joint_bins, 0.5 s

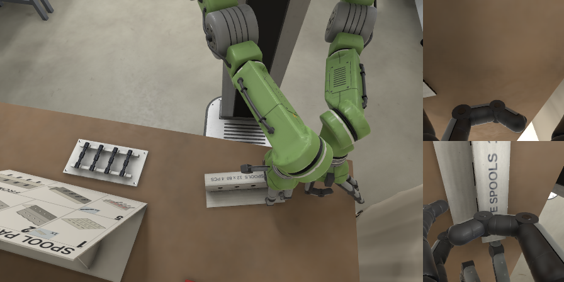R joints -24 11 55 31 135 135 -33, 498 14 56, -19 1 -98, -97 -14 19, 20, tips 19 -60 146, 18 -24 94, -18 36 148, -18 -49 150. L joints -12 -22 63 58 141 100 66, 523 137 11, 28 8 -96, 7 99 10, 126, tips 18 99 131, 18 -105 127, -18 22 97, -18 103 128. Torso joints 737. Base. Camera 730 -121 692, -45 -4 -89, -7 100 -1

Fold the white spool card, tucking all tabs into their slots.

121 59 171 194 125 117 144 44 128 127 128 128 128 128 128 128 128 128 128 127 139 120 142 135 124 143 108 255 128 128 128 128 122 122 128 128 128 128 128 128 128 128 128 128
